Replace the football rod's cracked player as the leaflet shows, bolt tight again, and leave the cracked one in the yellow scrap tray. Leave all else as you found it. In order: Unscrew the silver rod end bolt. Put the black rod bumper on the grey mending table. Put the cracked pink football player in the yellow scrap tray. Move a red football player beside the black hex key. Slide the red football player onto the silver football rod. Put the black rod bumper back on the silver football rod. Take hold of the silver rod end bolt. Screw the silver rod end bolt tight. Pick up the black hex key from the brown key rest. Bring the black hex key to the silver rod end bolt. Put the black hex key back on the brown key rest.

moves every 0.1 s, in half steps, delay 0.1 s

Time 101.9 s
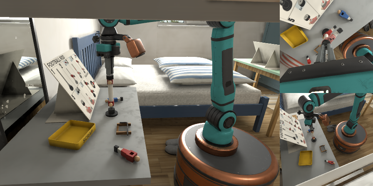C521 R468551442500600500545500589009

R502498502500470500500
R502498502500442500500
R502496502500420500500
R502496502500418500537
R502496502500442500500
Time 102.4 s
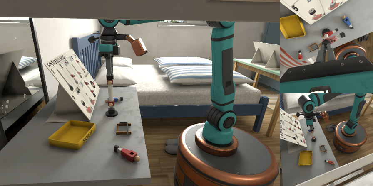C521 R468551442500600500504500600012

hold
hold
hold
R502498502500500500500
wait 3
R502508502
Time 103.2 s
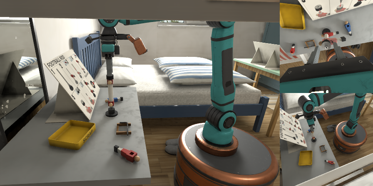C521 R468552442500600500492500600046

R500520502
R502526502
R502520502
R502508502
R502502502500500500460
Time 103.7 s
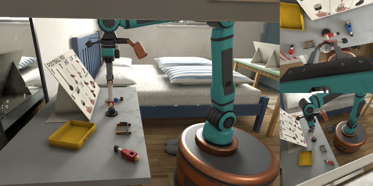C521 R468556442500600500492500600046

R502498502500500500460
R502498502500500500467
hold
R502496502
R502488502
R502478502
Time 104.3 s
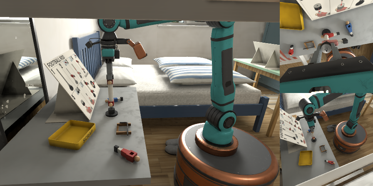C521 R468556442500600500492500600031

hold
R502486502
hold
hold
hold
R502480502
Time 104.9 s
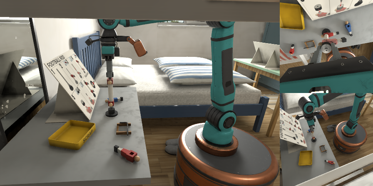C521 R468553442500600500492500600031

R505462503
R524452511500504500500
R548458521500508500500
R571488530500512500500
R582526536500516500500
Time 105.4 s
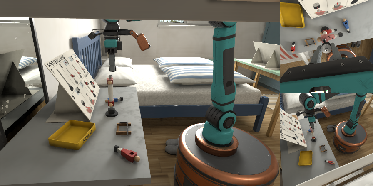C521 R474547445500600500496500600031

R575572543500520500500
R560604551500526500500
R542620564500528500500
R531624572500528500500
R522624576500526500500
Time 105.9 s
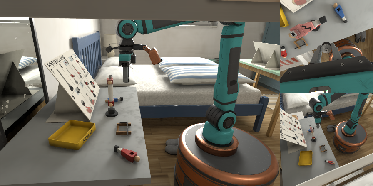C521 R486568457500600500514500599031

R517626570500522500500
R510622555500516500500
R507614535500510500500
R505588519
R503564510
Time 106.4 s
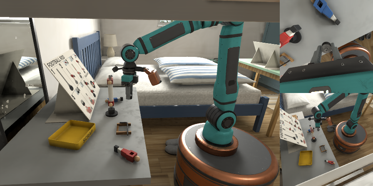C521 R488595468500600499526501597031

R503540506
R502524502
R502512502
R502504502500500500515
hold
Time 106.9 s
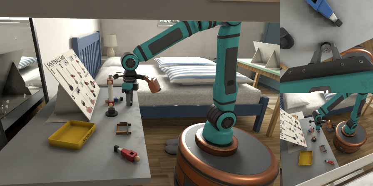C521 R488601469500600499526501597033

hold
hold
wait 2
R502478502
R502454502
R503424504
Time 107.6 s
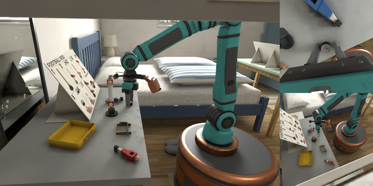C521 R488598469500600499526501597046

R501402504500502500503
R496380501500512500500
R493364497500528500495
R493360493500558500500
R490368489500586500500
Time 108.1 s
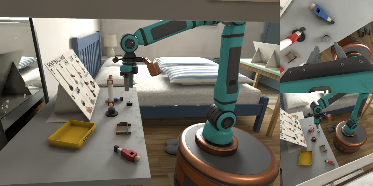C521 R487573469500600499541501591049

R483380484500604500505
R476390475500610500500
R461402459500610500500
R447416443500606500500
R431442422500584500500
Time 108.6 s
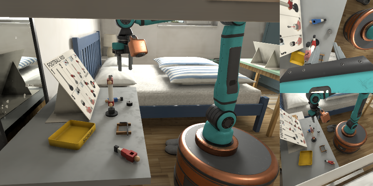C521 R481549462500600500594500533044

R426468410500560500500
R436492413
R457508428498512502500
R478514451
R491516467
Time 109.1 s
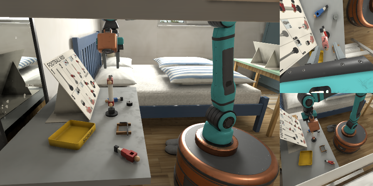C521 R469546445500600500600500506044

R496516484
R499514494500500500500
hold
R502502500
hold
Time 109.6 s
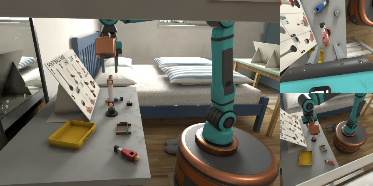C521 R468550442500600500600500506044

hold
hold
R502518502
R502540502
R502554502
R504552501
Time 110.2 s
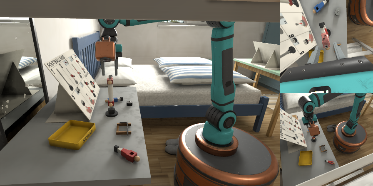C521 R468555442500600500600500506044

R502540500
R502528500
hold
R502504502500498500460
R502498502500498500460
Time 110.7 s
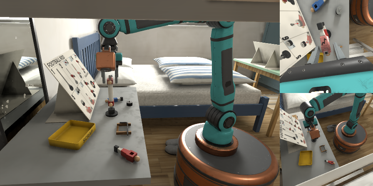C521 R468562442500600500600500507036

R502498502500500500464
hold
hold
hold
R502476502
R502454500
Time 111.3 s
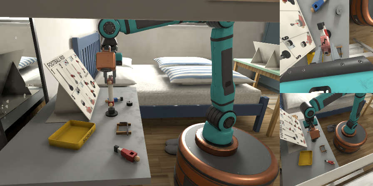C521 R468562442500600500600500507025

R500432500
R498428498
R489438481
R475454457
R454468422
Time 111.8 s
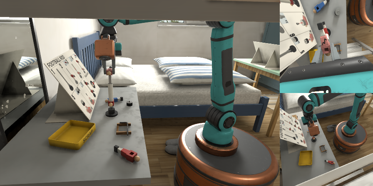C521 R467549440500600500600500507025

R437478394
R428492375498502500500
R427510370
R428532373
R431552379498502502500
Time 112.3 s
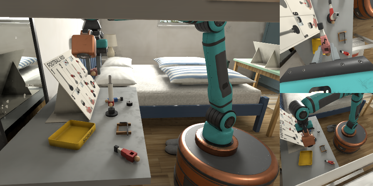C521 R453547416500600500600500506025

R439578390
R449600403
R462620425500502500500
R473632445
R485628468
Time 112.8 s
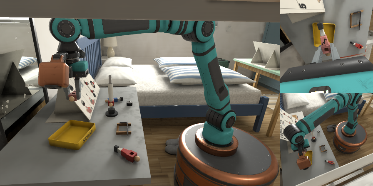C521 R441568393500600501600500504025

R494612485
R499582496
R502554502
R502526502
hold
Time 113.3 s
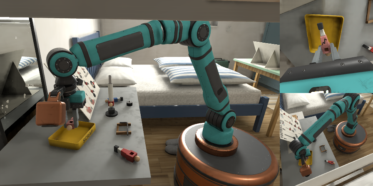C521 R439588390500600500600500504025

hold
hold
R498516502
R495534505498502500500
R495548505
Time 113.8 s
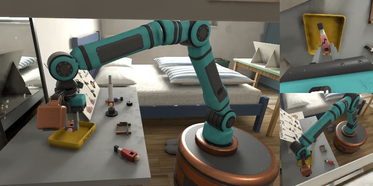C521 R439592390500600500600500504025

R499546504
R503534504
R501522504
R500510502
R500504502500500500515
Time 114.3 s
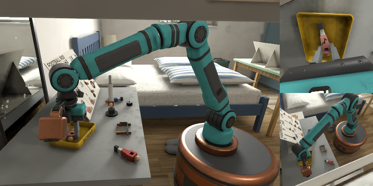C521 R438600391500600500600500503025

hold
hold
hold
hold
hold
R502474502
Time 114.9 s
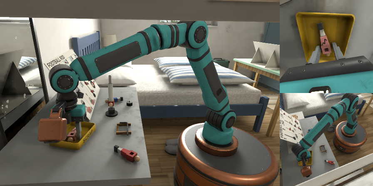C521 R438600391500600500600500503040

R502452500
R506436499500498502500
R514438496500494500506
R542452483500484500500
R574468468500470500500
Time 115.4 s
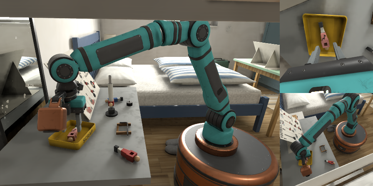C521 R440590390500600500600500507046

R612480452500452500500
R635486445500436500500
R648492439500424500500
R652496438500420500500
R652500436500422500500
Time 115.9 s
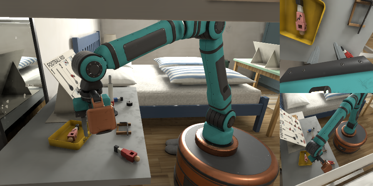C521 R469587378499600500585501552046

R648502437500428498500
R629504444500442498500
R603508456500456498500
R563516474500474498500
R530520487
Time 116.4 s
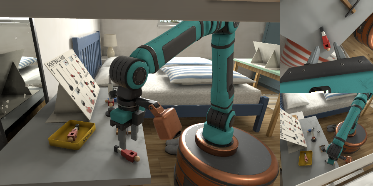C521 R495589367499600500556501583046

R510516497
hold
hold
hold
R498512500
R494530501
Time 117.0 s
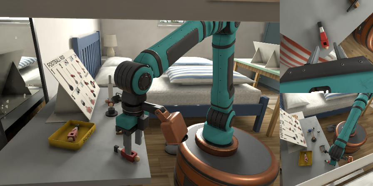C521 R496592367500600500555500583046

R492542499
R494540501
R498530500
R500522502
hold
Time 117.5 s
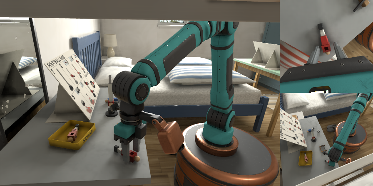C521 R494600366500600500555500583046

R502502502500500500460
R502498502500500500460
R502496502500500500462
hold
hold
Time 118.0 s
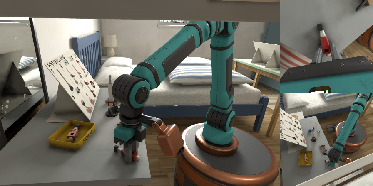C521 R494601367500600500555500583025

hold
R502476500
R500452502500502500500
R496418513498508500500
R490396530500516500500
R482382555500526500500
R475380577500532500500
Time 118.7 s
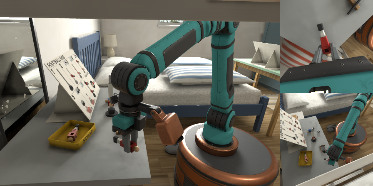C521 R493587369500600499560500580026

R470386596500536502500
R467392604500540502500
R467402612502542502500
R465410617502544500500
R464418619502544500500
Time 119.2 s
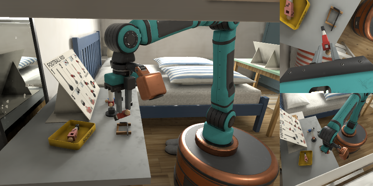C521 R486564391500600499581500559025

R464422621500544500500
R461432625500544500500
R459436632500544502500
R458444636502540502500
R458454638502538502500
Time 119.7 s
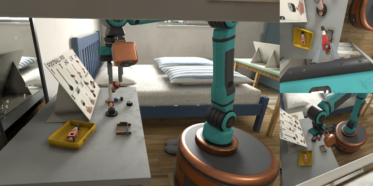C521 R476548418500600499596500528025

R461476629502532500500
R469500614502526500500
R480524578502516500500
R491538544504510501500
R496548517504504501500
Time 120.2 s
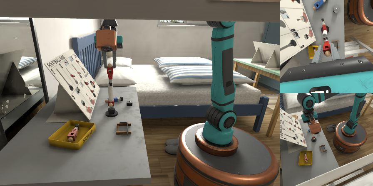C521 R469544441500600498600500508025

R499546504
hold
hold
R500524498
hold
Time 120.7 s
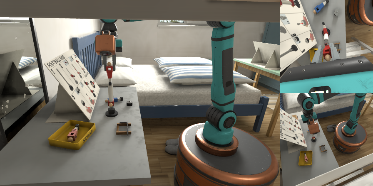C521 R468548443500600499600500506025

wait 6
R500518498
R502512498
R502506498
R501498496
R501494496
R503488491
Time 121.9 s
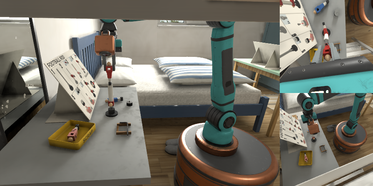C521 R468548442500600500600500506025

R505484483
R506482475
R503486467
R502492461
R501508451506500497500
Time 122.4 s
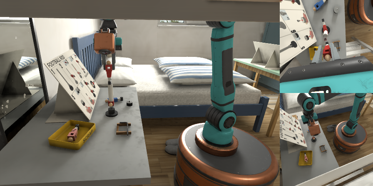C521 R468545437500600500600500507025

R501524441512500496500
R502540431519500495500
R503548425523500494500
R504554422528500496500
R504558420530500497500
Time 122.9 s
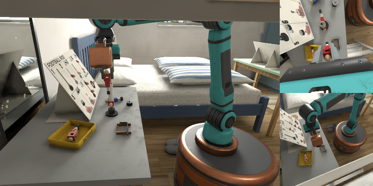C521 R468554421503599515600496506025

R502558423532500499500
R501558425531500501500
R499558427531500503500
R499558429529498506500
R499560429528496508500
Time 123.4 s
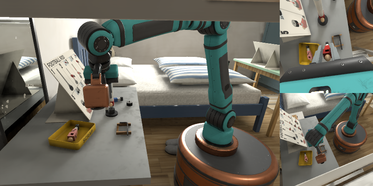C521 R469568404501592538600496505025

R500560435524496509500
R501554451517498507500
R501546469
R502532486504500501500
R503522495
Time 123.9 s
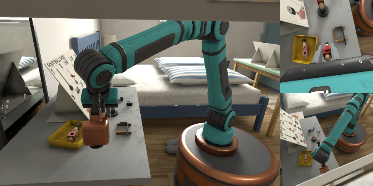C521 R468579394497587549600500507025

R502512500
hold
R502498502
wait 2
R502502502
R502508502
